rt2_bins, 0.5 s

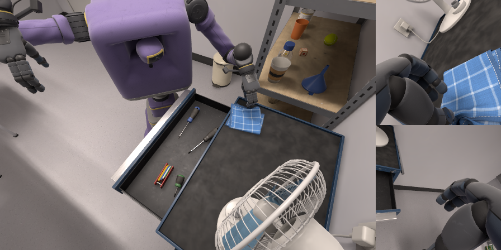R 438 -279 477, 0 0 -100, 100 0 0, 83, tips 17 -11 104, 26 92 107, 7 92 107. L 453 387 182, 21 15 -97, -98 4 -21, 22, tips 17 -21 106, 26 -59 107, 7 -59 107. Camera 903 47 772, -55 8 -83, 22 97 -6

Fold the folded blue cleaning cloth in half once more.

0 128 128 128 128 128 128 0 128 128 128 128 128 128 128 128 128 127 131 111 142 95 103 180 128 128 128 128 128 128 128 128 128
